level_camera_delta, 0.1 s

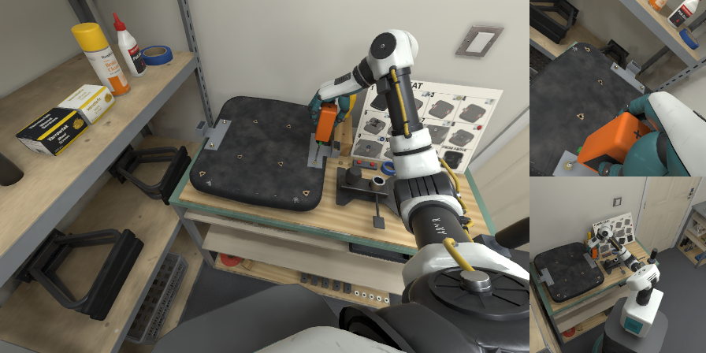R 174 399 526, -2 100 2, -97 -2 25, 36, tips 16 19 124, 24 70 125, 6 70 125, -10 43 55, -22 42 51. Base. Head -20 50. Camera 677, 0 78 63, 100 0 0

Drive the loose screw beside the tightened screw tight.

R500501500500500500485t504535488i498482494m499484494r500499501l500500500 B500500500
